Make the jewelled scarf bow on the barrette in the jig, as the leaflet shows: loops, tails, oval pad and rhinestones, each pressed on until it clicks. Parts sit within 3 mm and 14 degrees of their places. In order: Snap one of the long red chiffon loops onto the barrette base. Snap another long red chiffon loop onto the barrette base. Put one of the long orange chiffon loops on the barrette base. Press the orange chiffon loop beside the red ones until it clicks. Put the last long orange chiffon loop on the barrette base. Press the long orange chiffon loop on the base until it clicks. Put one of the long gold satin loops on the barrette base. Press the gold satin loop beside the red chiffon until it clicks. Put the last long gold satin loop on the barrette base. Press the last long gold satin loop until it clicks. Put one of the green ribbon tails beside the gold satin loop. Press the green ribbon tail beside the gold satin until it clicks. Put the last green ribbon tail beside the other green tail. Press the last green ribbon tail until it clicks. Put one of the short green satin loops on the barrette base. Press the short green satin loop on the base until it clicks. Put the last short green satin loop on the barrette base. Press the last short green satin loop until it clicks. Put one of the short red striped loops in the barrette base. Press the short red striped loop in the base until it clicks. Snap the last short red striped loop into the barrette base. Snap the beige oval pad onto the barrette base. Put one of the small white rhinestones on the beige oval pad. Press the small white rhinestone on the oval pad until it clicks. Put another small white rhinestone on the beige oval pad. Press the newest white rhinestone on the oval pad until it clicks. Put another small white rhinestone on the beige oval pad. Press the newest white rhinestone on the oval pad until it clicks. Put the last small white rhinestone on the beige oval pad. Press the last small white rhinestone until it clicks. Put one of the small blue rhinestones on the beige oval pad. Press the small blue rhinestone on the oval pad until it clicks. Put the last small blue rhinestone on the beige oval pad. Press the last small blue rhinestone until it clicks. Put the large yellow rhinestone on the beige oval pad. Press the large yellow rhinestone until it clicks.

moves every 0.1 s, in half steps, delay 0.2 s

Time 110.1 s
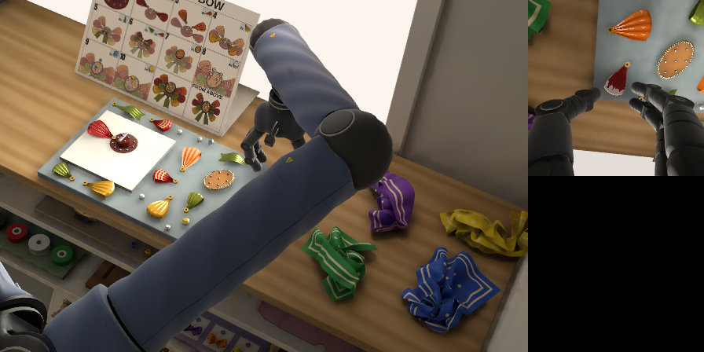C547 R539834580499600501409499542050t500463677i515535678m485535678e556716476

R497500497500524500500
R497500497500520500500
R498500498500514498500
R498500498500508498500
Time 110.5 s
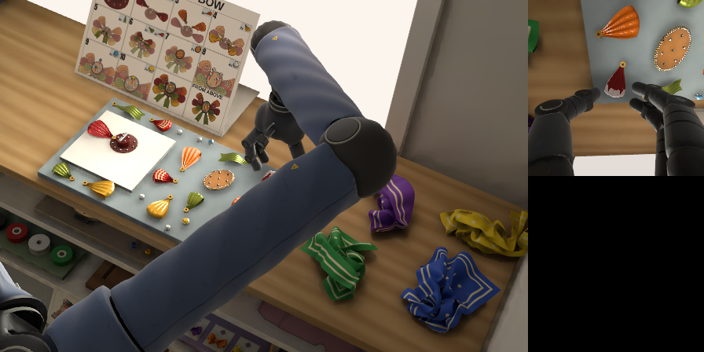C547 R539835579499600501419499558050t500463677i515535678m485535678e558718475

hold
hold
hold
R496502501
R497506503
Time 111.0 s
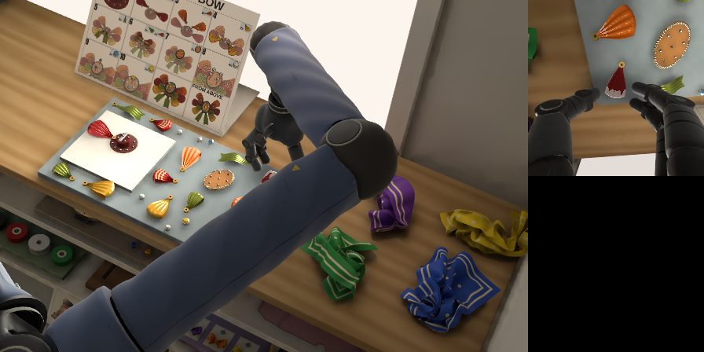C547 R539835579500600501421500561050t500463677i515535678m485535678e558719475

R498510500
R498514498
R498516498
R498514498
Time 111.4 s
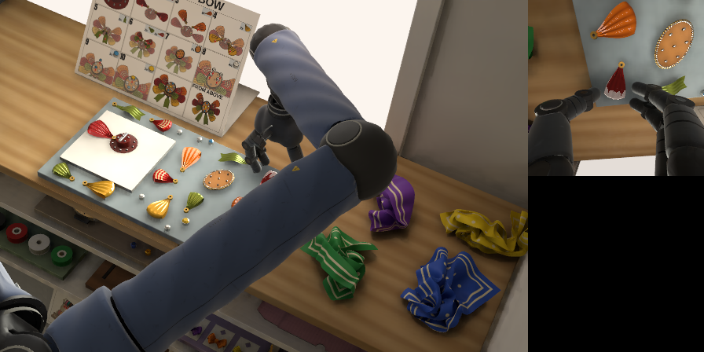C547 R539838579500600501421500561050t500463677i515535678m485535678e558720475

R496512499
R496508501
R498506500e499504504
R498504500
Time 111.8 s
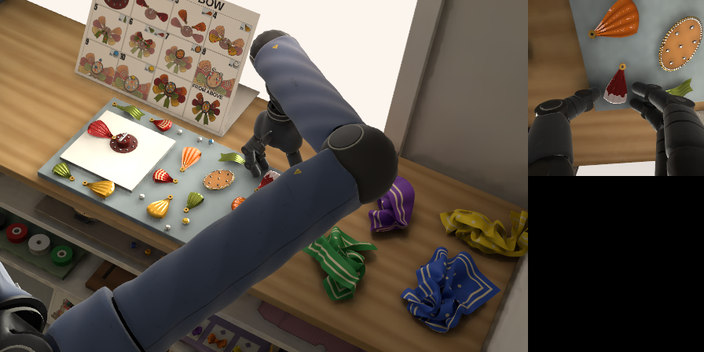C547 R539840579500600501421500561050t500463677i515535678m485535678e559722476

R498504500
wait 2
R498502500t500505500i500495500m500495500
R498500500
Rt500506500
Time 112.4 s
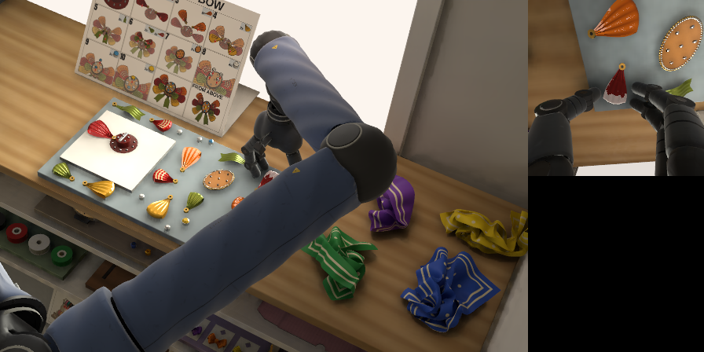C547 R539840579500600501421499561050t500463677i515535678m485536678e558721476

Rt500506500i500495500m500495500
Rt500506500i500495500m500495500
Rt500506499i500495500
Rt500507499i500495500m500495500
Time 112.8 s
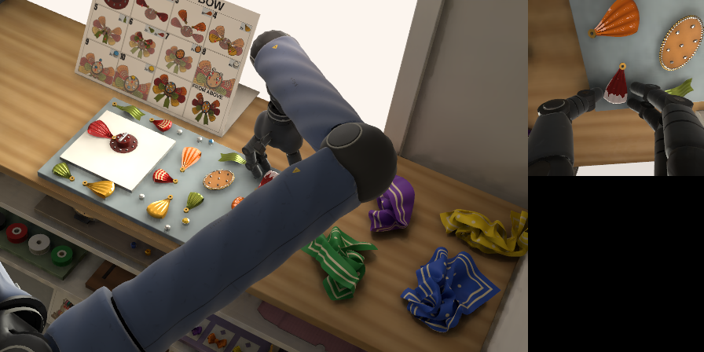C547 R540840579500600501421500561040t500467677i515531678m485529678e558721476

Rt500502499i500495500m500501500
Ri500495500
Rt500502500i500499500m500499500
Rt500506499i500497499m500495499
